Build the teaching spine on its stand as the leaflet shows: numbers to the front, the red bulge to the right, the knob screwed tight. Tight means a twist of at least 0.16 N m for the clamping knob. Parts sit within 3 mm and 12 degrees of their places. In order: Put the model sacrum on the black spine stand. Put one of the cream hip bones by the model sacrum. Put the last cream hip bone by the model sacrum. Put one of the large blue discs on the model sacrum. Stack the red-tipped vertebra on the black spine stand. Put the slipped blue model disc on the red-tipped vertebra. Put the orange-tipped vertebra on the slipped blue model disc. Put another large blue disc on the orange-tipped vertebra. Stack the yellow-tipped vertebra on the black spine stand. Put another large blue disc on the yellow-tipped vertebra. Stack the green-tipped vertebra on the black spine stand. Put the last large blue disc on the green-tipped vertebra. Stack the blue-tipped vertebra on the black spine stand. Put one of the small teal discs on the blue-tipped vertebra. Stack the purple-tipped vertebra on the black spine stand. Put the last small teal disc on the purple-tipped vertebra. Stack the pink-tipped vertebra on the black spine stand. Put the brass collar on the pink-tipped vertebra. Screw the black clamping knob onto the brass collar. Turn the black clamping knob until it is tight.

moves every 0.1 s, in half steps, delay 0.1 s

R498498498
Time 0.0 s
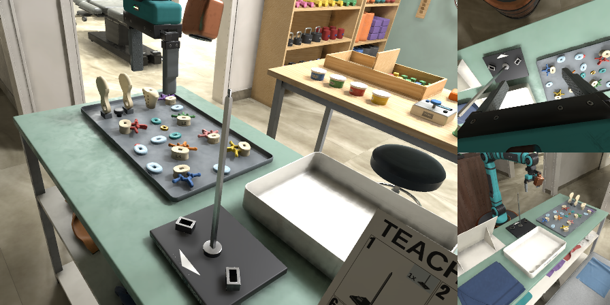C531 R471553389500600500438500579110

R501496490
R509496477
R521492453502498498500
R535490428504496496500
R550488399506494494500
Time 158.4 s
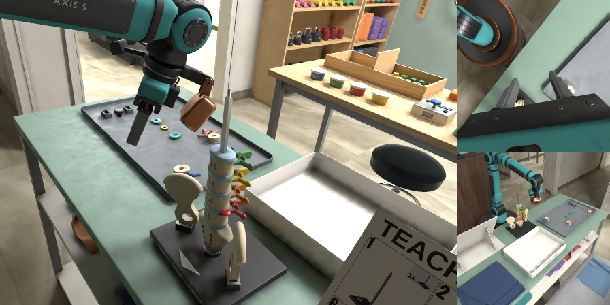C531 R460585397465593492484502599061

R515540545500394502500
R521542545500394502500
R525542544500394502497
R529542544500394502500
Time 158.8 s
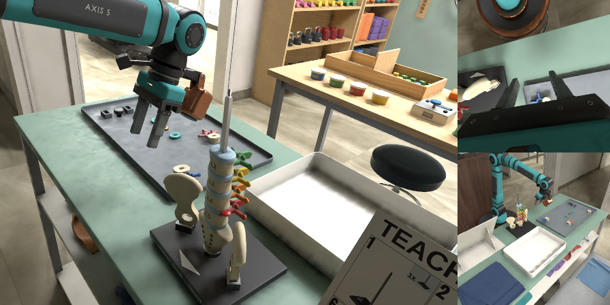C531 R463592405475593472428501569061

R533542544500394500500
R539544544500394500500
R543546545500394500500
R547552545498396500500
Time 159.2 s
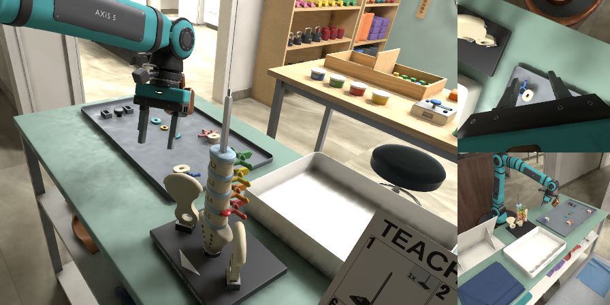C531 R468600413496593463401501513058

R549556543498400500500
R547558537498410500500
R540554529500426500500
R527542520500448498500
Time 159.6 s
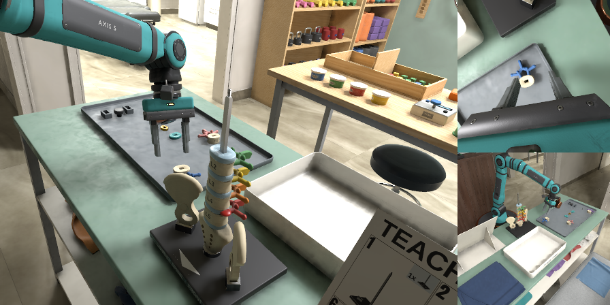C531 R477610420517592465411500454058

R517530511500468498500
R508516505
hold
hold
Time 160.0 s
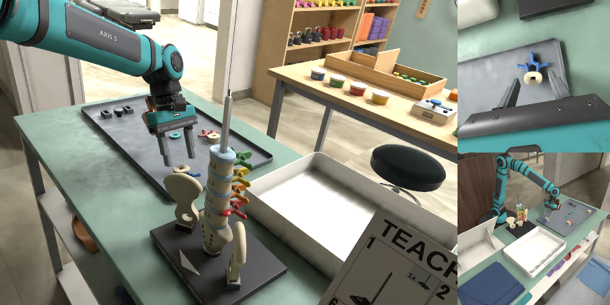C531 R480616423526592470425500434058

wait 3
R500498496
R502496496
hold
hold
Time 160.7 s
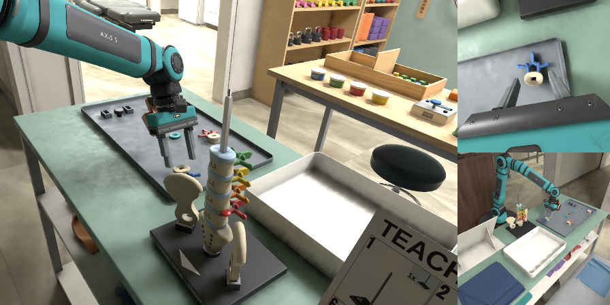C531 R481616423526592470425500434058

hold
R502506498502498500500
R502516498502496500500
R504530498500494500500
R502536500
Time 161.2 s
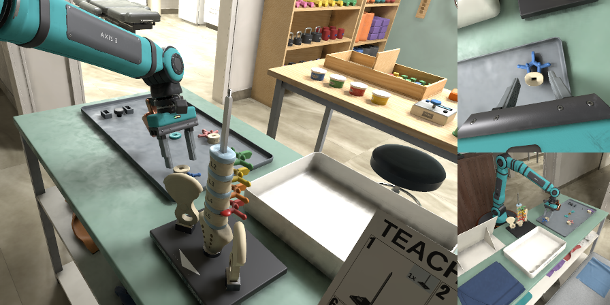C531 R481618423526592471426500433058

R502532500
R500524498
R500510498
hold
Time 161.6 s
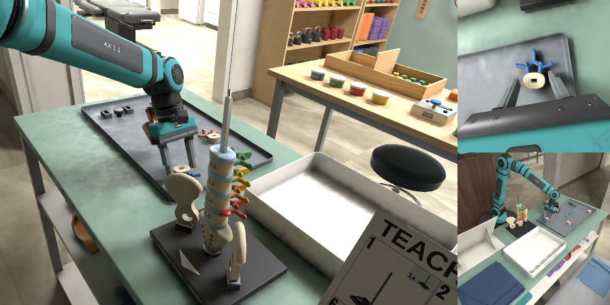C531 R481623424527592471427500432058

hold
R500498498502500500460
R500498498502500500460
R500498498500500500460
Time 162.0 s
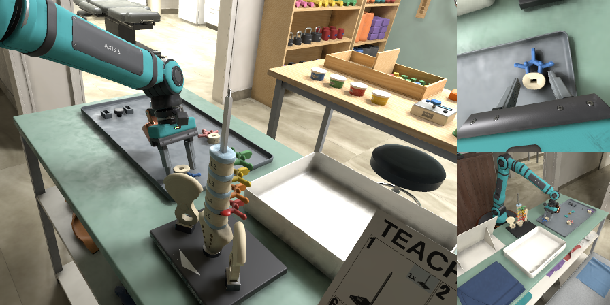C531 R481624424527592471427500432050

R500496498500500500490
R500496498500500500490
R500496498500500500490
hold
R500498498
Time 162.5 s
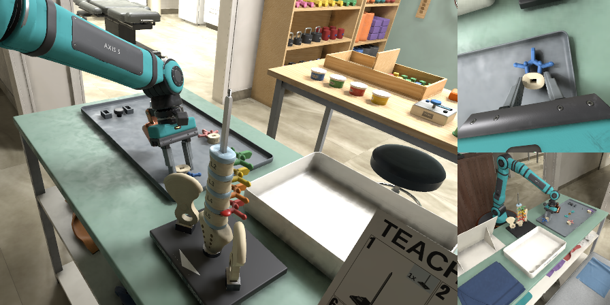C531 R482624424527592471427500432041

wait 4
R500488496
R500476496500504500500
R503450490502516502500
R507426484502532502500
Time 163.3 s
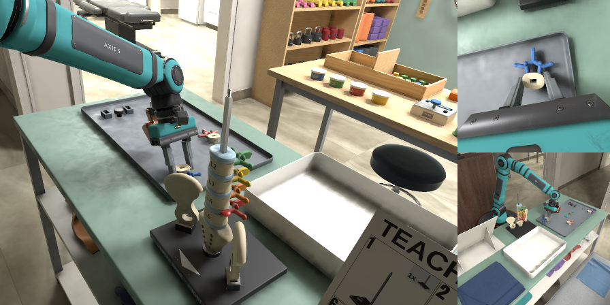C531 R482623423527592471427500432041

R512402473502556502500
R516386467502576500500
R517384461502594500500
R519386455502604500500
